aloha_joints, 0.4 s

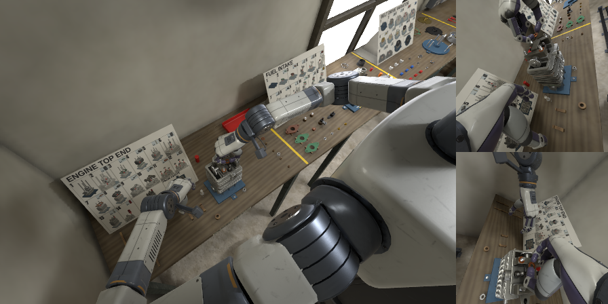R joints 56 17 -84 103 43 -59 23, 426 112 242, 0 -1 -100, 43 90 -1, 4, tips 18 32 107, 18 59 108, 7 44 64, -10 42 58, -21 41 52. L joints 18 72 -54 109 72 -30 -20, 417 297 169, 0 1 -100, -67 74 0, 81, tips 15 2 124, 24 -95 125, 6 -95 125, -10 -40 66, -21 -39 59. Torso joints 938. Base. Camera 88 344 950, 44 -31 -84, -58 -82 0
[0.320, 1.254, -0.940, 1.906, 1.262, -0.518, -0.343, 0.85, 0.015, 0.002, 0.124, 0.024, -0.095, 0.125, 0.006, -0.095, 0.125, -0.010, -0.040, 0.066, -0.021, -0.039, 0.059, 0.971, 0.293, -1.470, 1.804, 0.754, -1.022, 0.405, 0.04, 0.018, 0.032, 0.107, 0.018, 0.059, 0.108, 0.007, 0.044, 0.064, -0.010, 0.042, 0.058, -0.021, 0.041, 0.052, 0.938, 0.000, 0.000, 0.000]

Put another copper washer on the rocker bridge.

[0.318, 1.252, -0.941, 1.904, 1.262, -0.515, -0.345, 0.85, 0.015, 0.002, 0.125, 0.024, -0.095, 0.125, 0.006, -0.095, 0.125, -0.010, -0.040, 0.065, -0.021, -0.039, 0.060, 1.012, 0.223, -1.475, 1.593, 0.884, -0.912, 0.229, 0.00, 0.018, 0.036, 0.105, 0.018, 0.055, 0.106, 0.007, 0.044, 0.064, -0.010, 0.041, 0.058, -0.021, 0.041, 0.052, 0.939, 0.000, 0.000, 0.000]
